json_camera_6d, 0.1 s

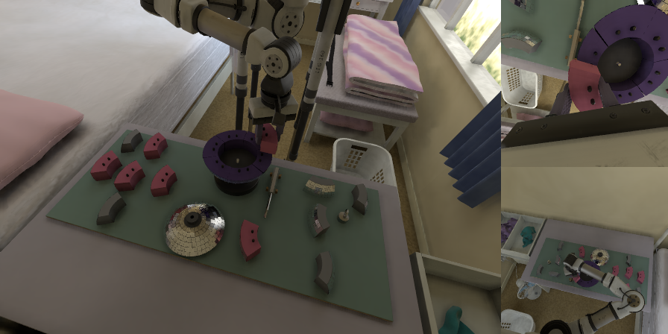R 48 -80 644, -7 63 77, -97 16 -21, 45. Base. Camera 604, 7 -64 -76
{"arm": {"position": [0.048, -0.080, 0.644], "rotation": [0.253, 0.760, -0.599, -0.965, 0.156, -0.210], "gripper": 0.045}, "base": [0.000, 0.000, 0.000]}

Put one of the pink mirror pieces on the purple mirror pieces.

{"arm": {"position": [0.043, -0.078, 0.644], "rotation": [0.253, 0.759, -0.599, -0.965, 0.155, -0.211], "gripper": 0.042}, "base": [0.000, 0.000, 0.000]}
